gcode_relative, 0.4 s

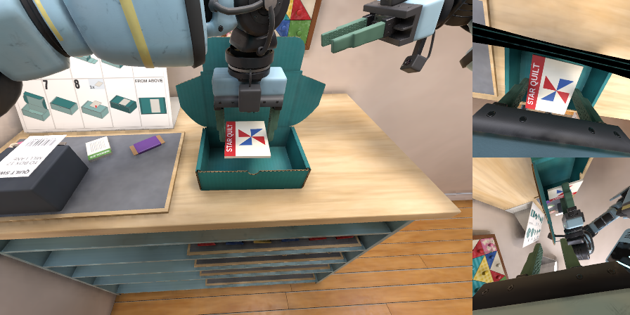R 595 -194 1093, 0 95 -32, -100 2 5, 36. L 523 -39 950, -1 -1 -100, -4 -100 1, 84. Base. Head -3 46. Camera 232 -4 1183, 70 -4 -72, -5 -100 0

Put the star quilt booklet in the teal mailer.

T2 G91 G1 X3.3 Y-34.9 Z-8.5 A0.3 B-0.2 C1.2 S80.8
